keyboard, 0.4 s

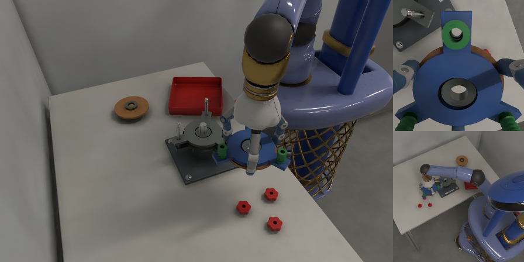R 109 484 455, 0 100 1, 79 0 -62, 99, tips 0 -58 147, 51 28 147, -48 27 147. Camera 647, -1 69 73, 100 1 0

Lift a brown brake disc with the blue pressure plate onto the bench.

> d33 f67 s42 x15
